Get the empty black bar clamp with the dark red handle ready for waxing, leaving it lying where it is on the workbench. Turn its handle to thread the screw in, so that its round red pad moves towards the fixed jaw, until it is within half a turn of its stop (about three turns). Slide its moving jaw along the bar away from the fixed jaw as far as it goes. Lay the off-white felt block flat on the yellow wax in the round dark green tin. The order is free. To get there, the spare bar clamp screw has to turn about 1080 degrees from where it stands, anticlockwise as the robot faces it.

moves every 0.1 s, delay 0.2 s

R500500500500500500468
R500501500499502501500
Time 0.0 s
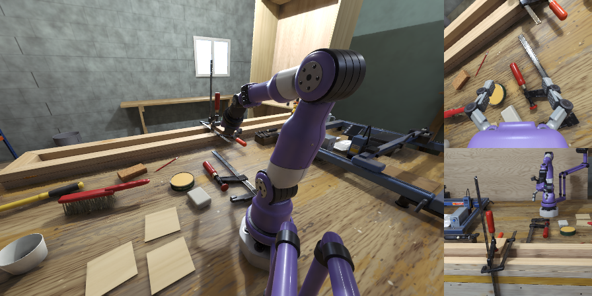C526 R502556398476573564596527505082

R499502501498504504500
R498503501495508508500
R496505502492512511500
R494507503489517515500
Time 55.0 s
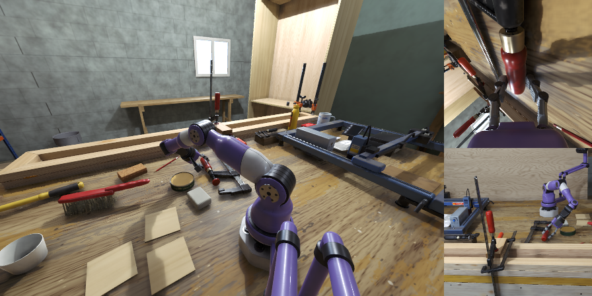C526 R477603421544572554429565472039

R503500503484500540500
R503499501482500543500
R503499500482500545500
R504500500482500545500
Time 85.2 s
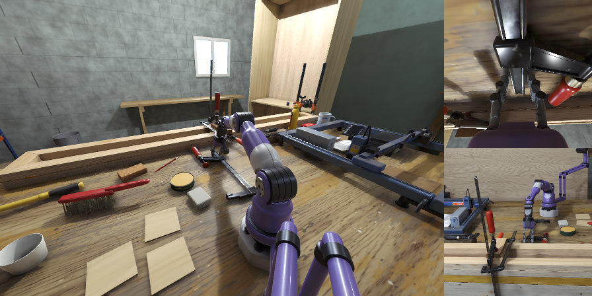C526 R493605449483593533410499457036

R497488505501500499500
R495484506502500497500
R494484504504499494500
R494487500506499491500
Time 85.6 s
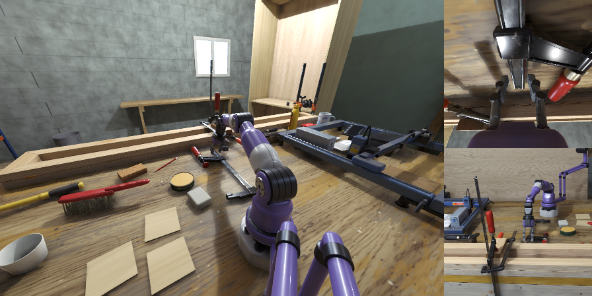C526 R492600451485593535410502457036

R494490496507499488500
R494493494508499487500
R496494495507499489500
R498496496505499492500
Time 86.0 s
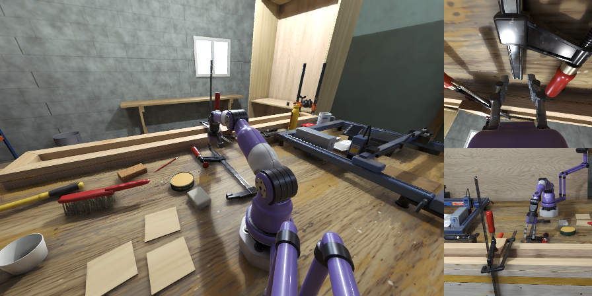C526 R489595450500590544412521457036

R499498498503499495500
hold
hold
hold
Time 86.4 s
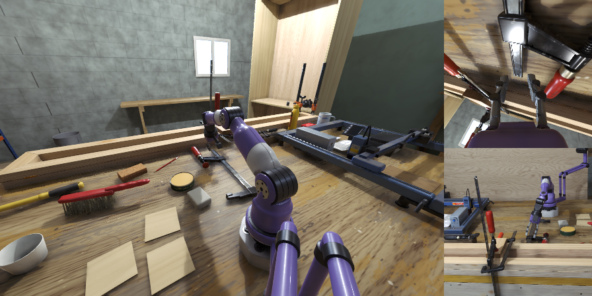C526 R488594449506587549415530457036

R498503502500500500482
R497506504
R496509507
R495512509
R494514510
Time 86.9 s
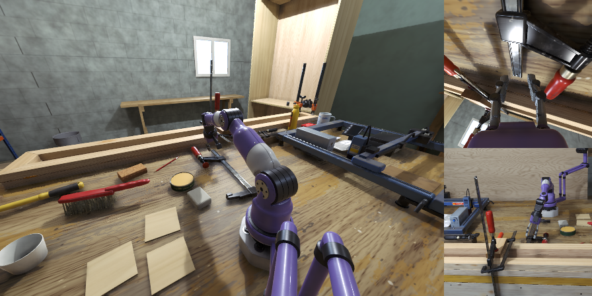C526 R488596450506587549415530457036

R494514510
R496514506
R498514503
R499512502
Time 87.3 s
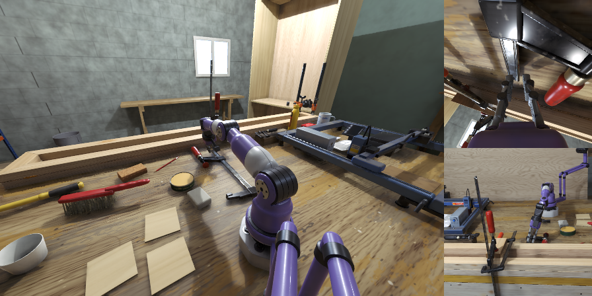C526 R485602454506587548415530457018

R500514500
R500514497
R501514494
R504514489
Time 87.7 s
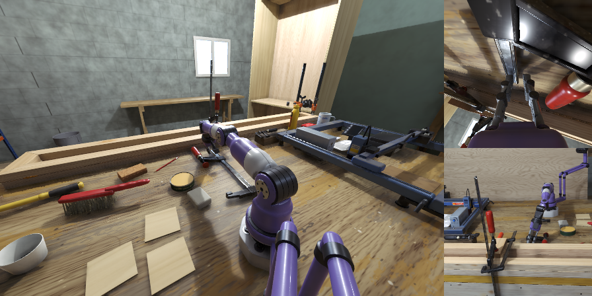C526 R485603455507586550415532458019

R508514484
R510514481
R510515481
R510515481
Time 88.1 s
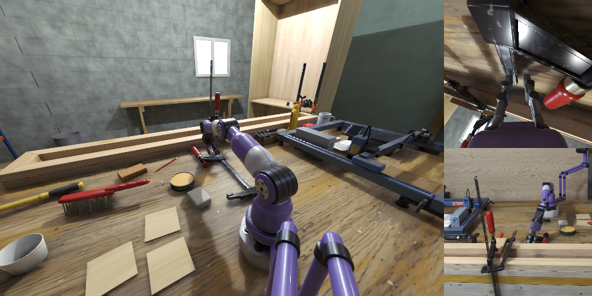C526 R486603452506585552415532458019

R510515481
R509515484
R508514487
R506511490
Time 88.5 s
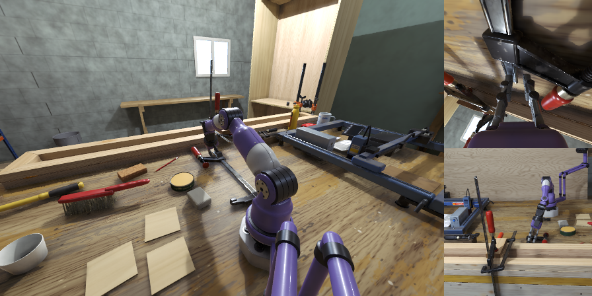C526 R489603446506585553415532458019

R504506493
R503497495
R502486497
R501472501
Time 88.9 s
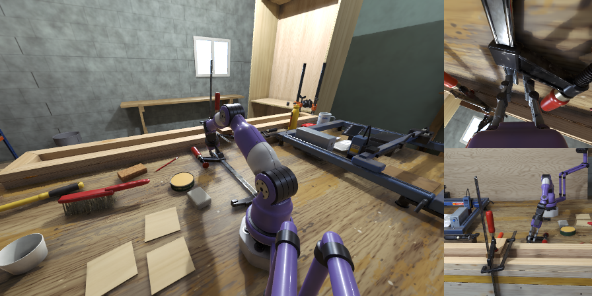C526 R490603444507586550415531457018

R500468502
R499473502
R498480501
R499490500
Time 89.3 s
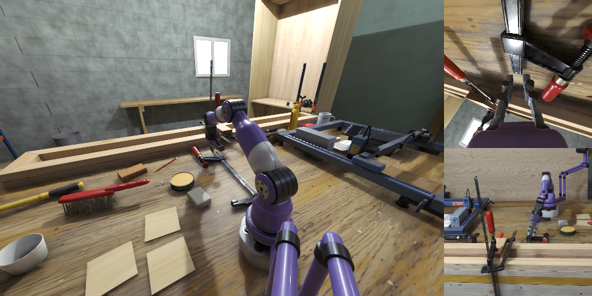C526 R491591444506587549415530457018

R500497500
hold
hold
R499498496500499500540
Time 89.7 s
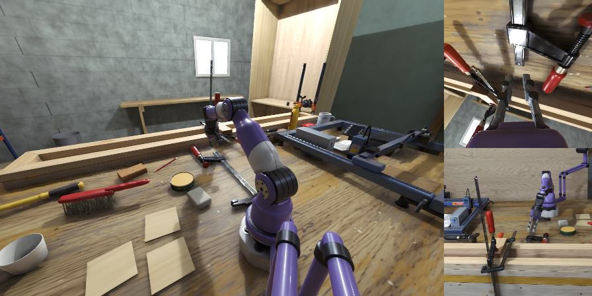C526 R490587444506587549415530457018

R498495490499499501540
R497491482498499502540
R495489474498499502540
R494489462497498503540
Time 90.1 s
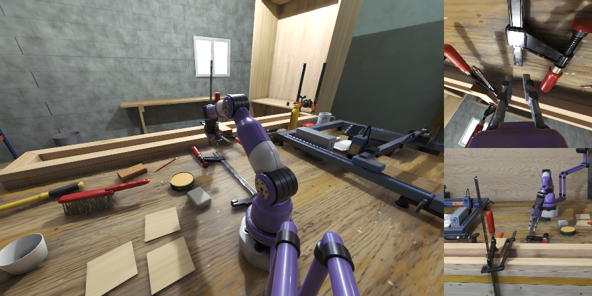C526 R490585440504588548415528455018

R494490452496497504540
R493492446495497504533
R492495442494497504500
R492500440494497505500
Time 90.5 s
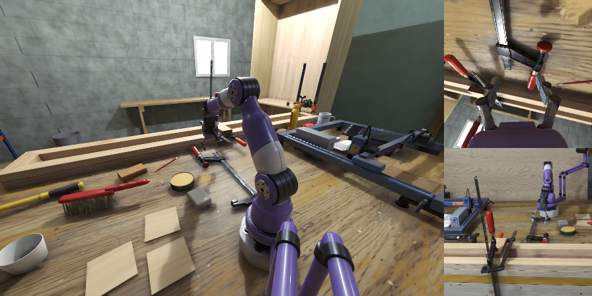C526 R487581420498590544416522451073

R493505439494496505500
R492507440493496505500
R491508442494497504500
R491509444494497504500
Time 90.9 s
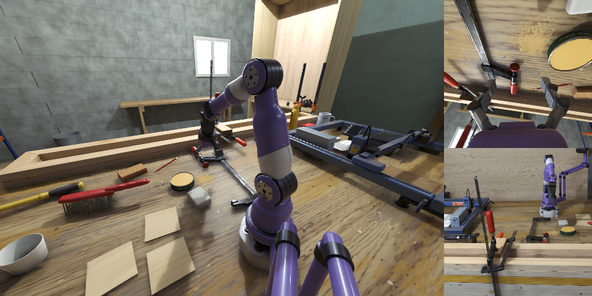C526 R483582393488592537417512445078

R492509446494497504500
R493508454495497504500
R494507464496498503500
R496505474496498502500
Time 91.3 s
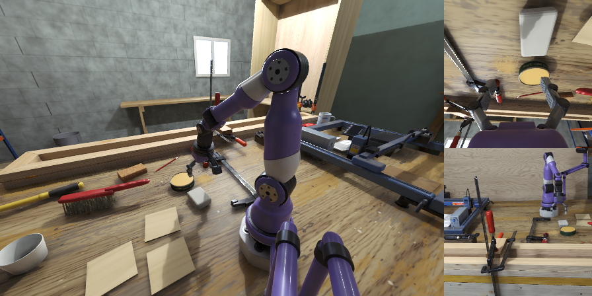C526 R480585371481593531419503441078

R497503484
R498502492
hold
R500500500
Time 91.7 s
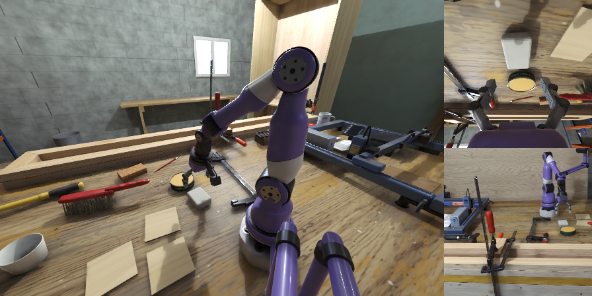C526 R478587363479594528420500440078

hold
R500501500
R500506500
R500513500
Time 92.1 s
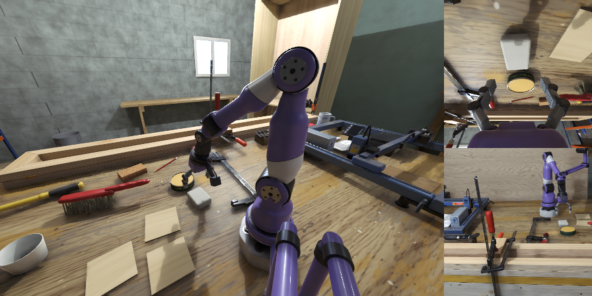C526 R478587363479594527420500440078

R500522499
R501529499
R501528500
R501523500
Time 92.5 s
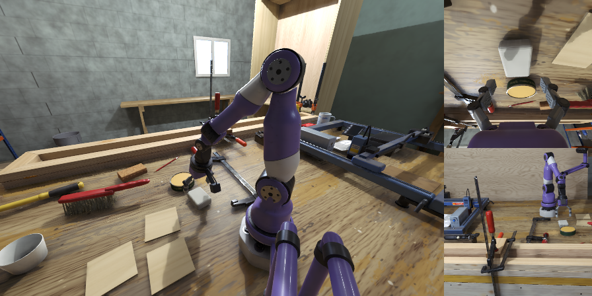C526 R478596363479594527420500440078

R501516499
R500509500
R500504500
hold
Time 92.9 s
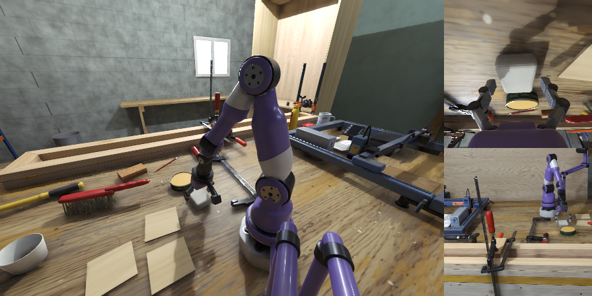C526 R478604363479594527420500440078

hold
hold
R500500500500500500469
hold
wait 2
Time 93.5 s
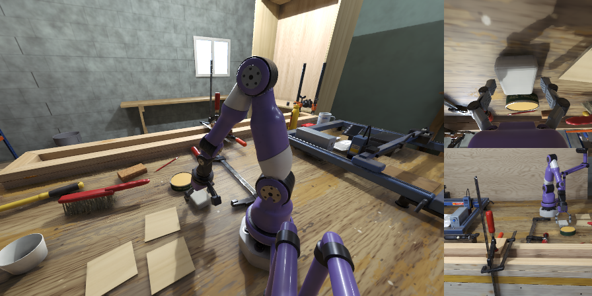C526 R479604363479594527420500440076

hold
hold
R500501501
R500498501500500500496
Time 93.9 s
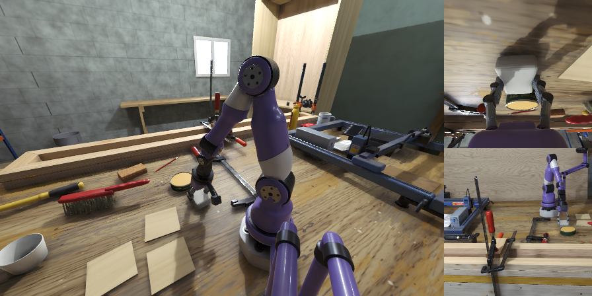C526 R479604363479594527420500440051

R500493501
R500487502
R496481505
R491477510
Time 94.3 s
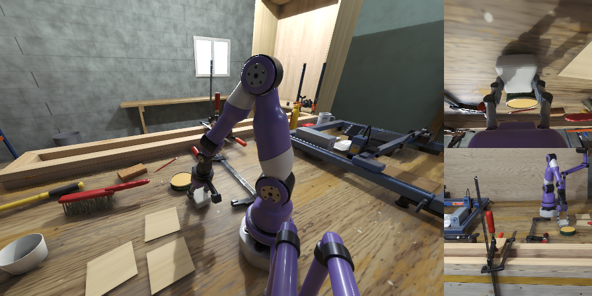C526 R479600363479594527420500440050

R486479516
R481484521
R476490526
R473494530
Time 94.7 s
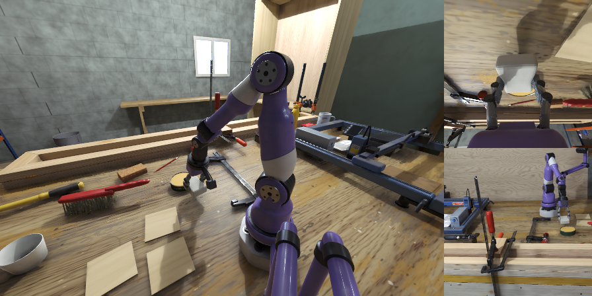C526 R473592370479594527420500440049

R473498530
R475500526
R481501520
R488501514
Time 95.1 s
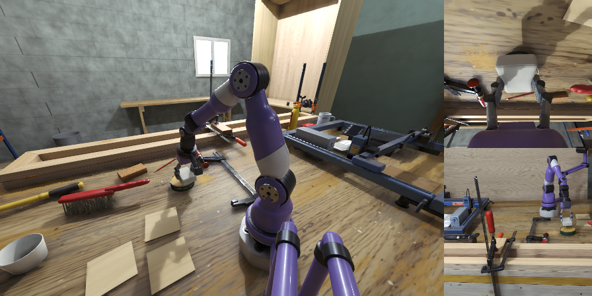C526 R461590382480594527420500440049

R493500508
hold
hold
hold
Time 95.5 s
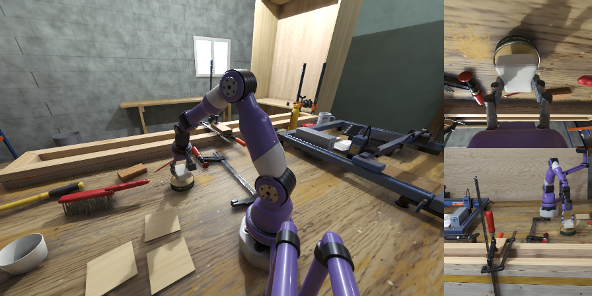C526 R458590386479594527420500440049

R500504500
R500508501
R501511501
R501512501
R500510501
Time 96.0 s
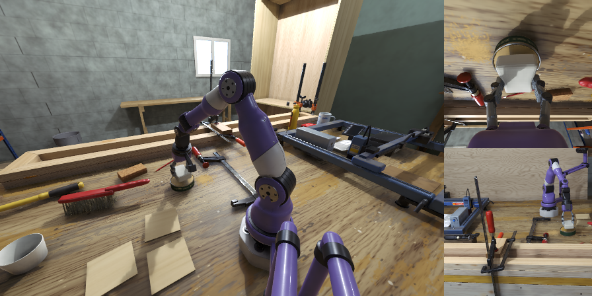C526 R458593387479594527420500440049

R500506501
hold
hold
R500501500500500500521
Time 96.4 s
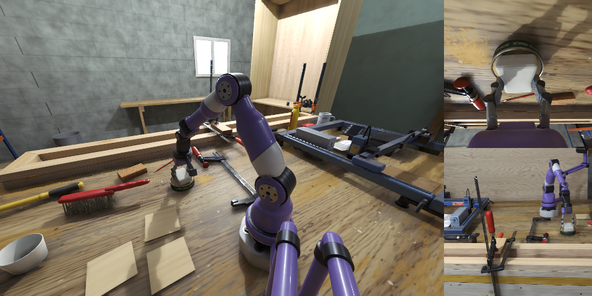C526 R458596387479594527420500440050

hold
hold
hold
hold
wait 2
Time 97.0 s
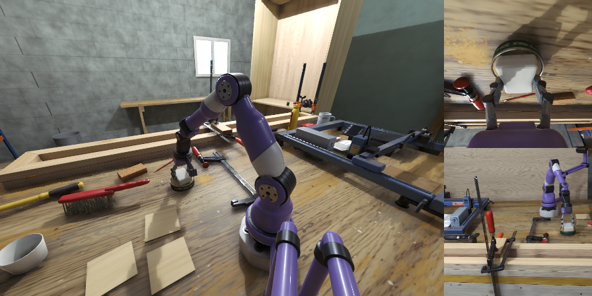C526 R458596387479594527420500440066

R500497500
R500493500
R501485499
R502477499
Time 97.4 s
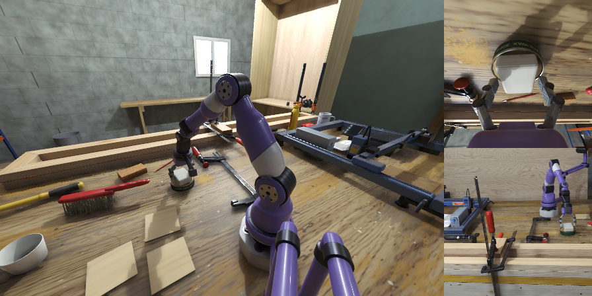C526 R458596387479594527420500440071

R502469498
R502462498
R502460497
R502464496
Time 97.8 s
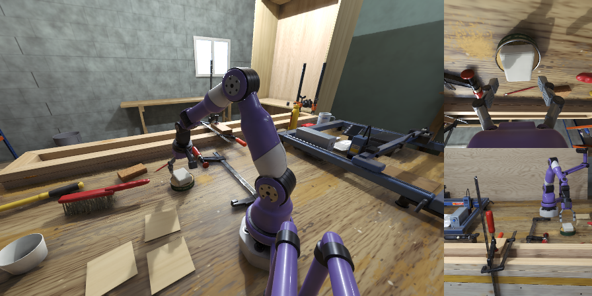C526 R459584386479594527420500440071

R502474496
R502484498
R501493499
hold
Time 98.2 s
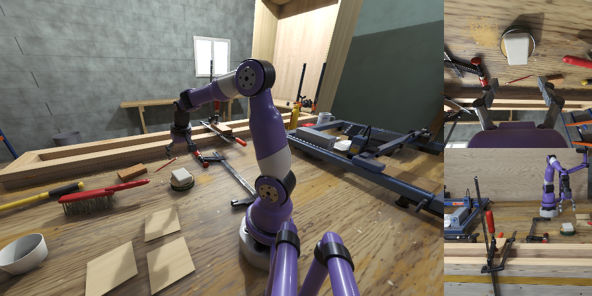C526 R460570385479594527420500440071

hold
hold
hold
hold
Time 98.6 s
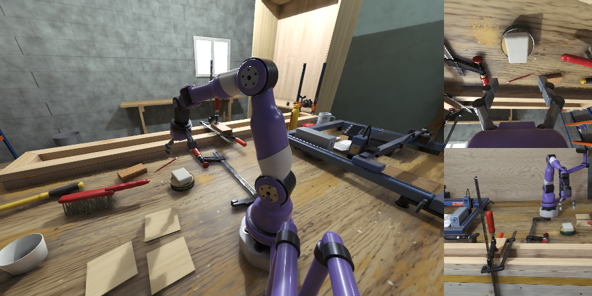C526 R460569384479594527420500440071

hold
hold
hold
hold
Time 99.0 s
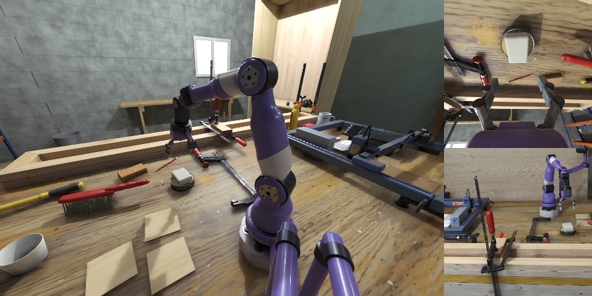C526 R460569384479594527420500440071

hold
hold
hold
hold
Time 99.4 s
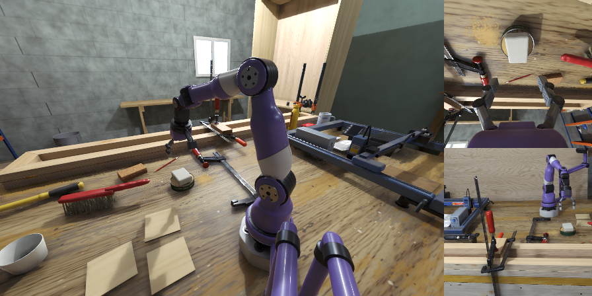C526 R460569384479594527420500440071

done
